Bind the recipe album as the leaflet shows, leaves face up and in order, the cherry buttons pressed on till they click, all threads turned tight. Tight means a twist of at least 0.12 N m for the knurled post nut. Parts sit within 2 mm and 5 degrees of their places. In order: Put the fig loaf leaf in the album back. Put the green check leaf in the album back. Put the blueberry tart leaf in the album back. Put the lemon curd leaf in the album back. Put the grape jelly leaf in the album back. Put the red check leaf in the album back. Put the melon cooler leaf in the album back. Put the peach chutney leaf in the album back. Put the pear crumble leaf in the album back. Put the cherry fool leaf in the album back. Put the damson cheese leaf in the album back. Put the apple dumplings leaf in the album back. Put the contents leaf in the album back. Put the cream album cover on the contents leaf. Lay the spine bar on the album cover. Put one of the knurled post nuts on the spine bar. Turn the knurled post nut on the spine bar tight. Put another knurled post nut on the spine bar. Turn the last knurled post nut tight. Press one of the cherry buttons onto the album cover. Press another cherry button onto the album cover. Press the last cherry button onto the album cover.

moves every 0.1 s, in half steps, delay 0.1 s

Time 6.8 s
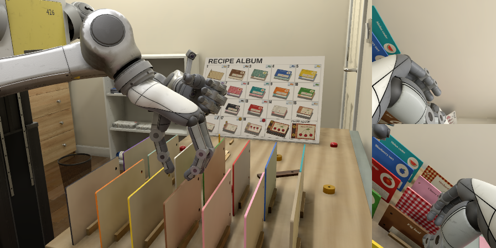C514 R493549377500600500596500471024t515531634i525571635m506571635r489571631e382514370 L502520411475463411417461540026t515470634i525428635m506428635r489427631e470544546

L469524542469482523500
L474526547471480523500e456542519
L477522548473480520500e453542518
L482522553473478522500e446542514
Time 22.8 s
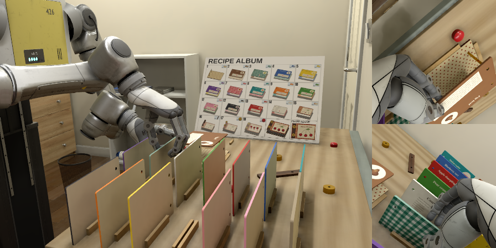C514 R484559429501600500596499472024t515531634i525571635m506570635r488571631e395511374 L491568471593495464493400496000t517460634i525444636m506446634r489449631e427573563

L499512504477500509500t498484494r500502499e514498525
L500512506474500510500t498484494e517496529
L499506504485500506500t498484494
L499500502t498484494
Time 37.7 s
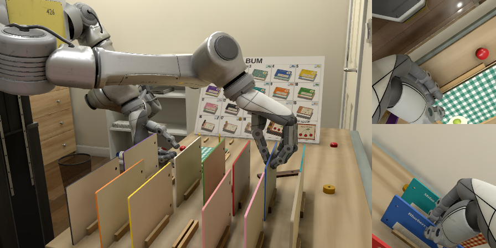C514 R539559407500600500596500471000t517542634i524557636m506557634r489554632e427504394 L485574471586541470540409490011t516463634i525436636m506436636r489435631e455560559

Rt501517494
Rt501517494
Rt501517494i498489496
R499490502t501517494 L497496503499500498500t500502500i500499500m500498500r500498500
R499450504t501517494 L493478504496500485500t499505500i500495500m500495500r500494500
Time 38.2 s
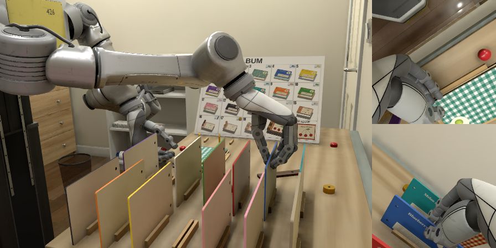C514 R539559407500600500596500471000t517542634i524557636m506556634r489554632e427504394 L484574470586541470540409490011t516463634i525436636m506436635r489436631e455560558

R500404506t501517494 L487458506494500471500t499508500i500492500m500492500r500492500
R499376511t501517494e512436492 L485444506491500463500t499506500i500494500
R497378518501500502500t501517494m500498499e516430497 L485444506493500462500
R492390536503500510500t501517494 L491450505491500463500
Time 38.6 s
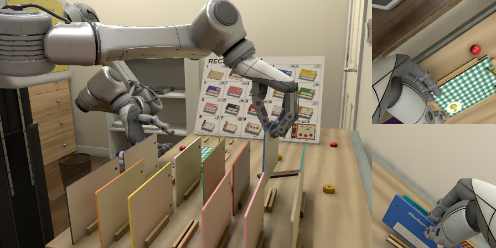C514 R539544408500600500596500471000t517542634i524557636m506556634r489553631e428497392 L482566471592525468524403494025t515470634i525429635m506429635r489428631e456559559

R486406560507500519500t501517494 L497458503491500463500
R479436585512498528500t501517494 L507470504493498462500
R472464604514498533500t501517494 L513476502493498462500
R468484611516498539500t501517494 L517482501493500460500
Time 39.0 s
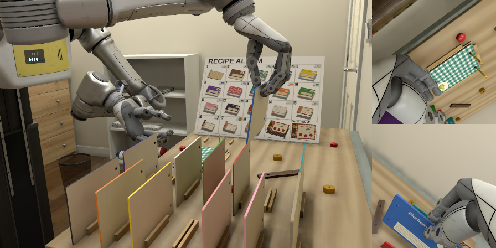C514 R535524421487599507595515472000t517542634i524557636m507556634r489553631e433485395 L483556472595495468495400499027t515471634i525428636m506428636r489427631e460556559

R466492614516498541500t501517494 L518484499491500463500
R466496614516498541500t501517494 L519484501491500463500
R464496614516498539500t501517494 L519484501493500462500
R464496614516498539500t501517494e545486583 L520484498493502462500
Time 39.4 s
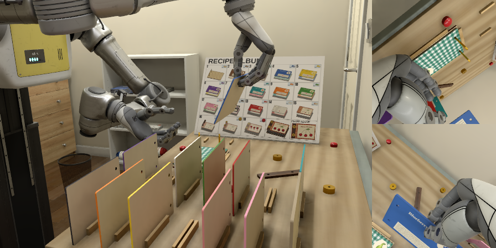C514 R529523442464592516589539476000t517543634i524557636m507556634r489553631e442481407 L486552471591472470472404504027t515471634i525428636m506428636r489427631e463553560

R464500612516496539500t501517493e539488584 L520484498493502462500
R462504605514496535500t500517493 L520484498491500463500
R460512591513498530500t500517494 L520484498491500463500
R458522562507500519500t500517494 L522482498493500462500
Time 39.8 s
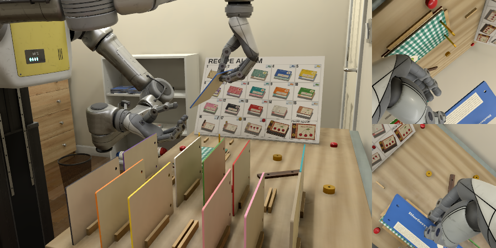C514 R520522466439575524574565484000t517543634i524557636m507556634r489553631e449479422 L491548471578445472445417510027t515471634i525428636m506428636r489427631e467550560

R459532533503500510500t500517494 L520484498494500466500
R472524512t500517494 L512488497496500478500
Rt500517494
R496498501t500517494
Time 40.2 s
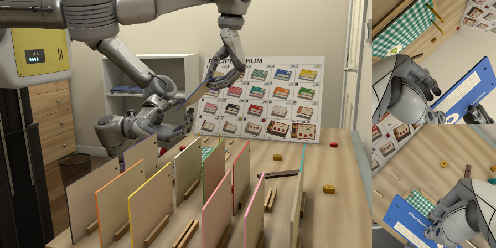C514 R513527473434571526570570485000t517542634i524557636m507556634r489553631e449484423 L494544470566429475430430513027t515471634i525428636m506428636r489427631e470547559

Rt500517494
Rt500517494
Rt500517494
R498498499t500517494
Rt500517494 L498498499
Rt500517494
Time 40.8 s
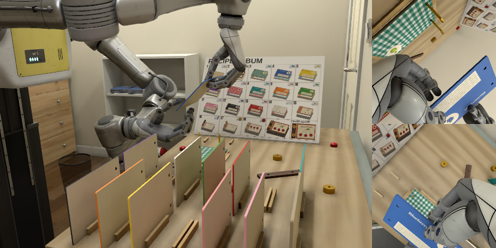C514 R513527473434571526570570485000t517543635i524557636m507556634r489553631e449484423 L494544471566429474430430513027t515471634i525428636m506428636r489427631e470547559

Rt500517494m500499500
Rt500517494
Rt500517493
Rt500516494 L498498499t501496500i500504500m500504500r500504500
Rt500516494 L499498496496500501500t501494500i500505500m500505500r500505500
Rt499516494 L499496496i500506500m500505500r500505500
Rt499516494 L499498498498498501500t501495500i500506500m500506500r500505500
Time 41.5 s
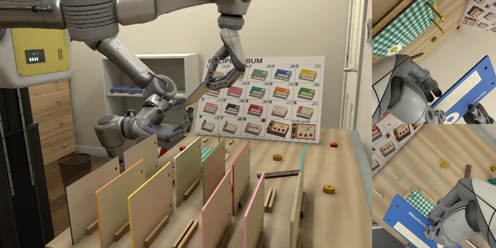C514 R513527473434571526570570485000t517543634i524558636m507557635r489553631e449484423 L494544470566429475430430513021t516468634i525431636m506431636r489430631e470547559

Rt499516494 Lt501496500i500506500m500505500r500505500
Rt499516494 L498498501t501496500i500506500m500506500r500505500
Rt499516494 Lt501496500i500506500m500506500r500505500
Rt499516494 Lt501496500i500506500m500506500r500505500
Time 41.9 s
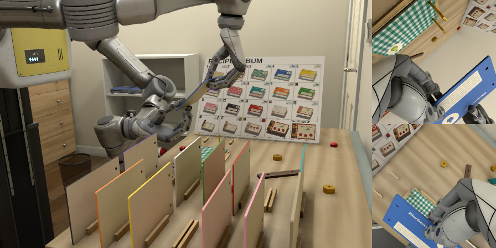C514 R513527473434571526570570485000t517543634i524558636m507557635r489553631e449484423 L494544470567429476430430513008t516462634i525438636m506437636r489437631e470547558

Rt499516494 Lt501496500i500505499m500506499r500505500
Rt499516494r500496498 Lt500497499i499503499m500501499r500506500
Rt499516494 Lt501491497i498506498m500501499r500506500
Rt499516494 Lt501485494i498509496m500502498
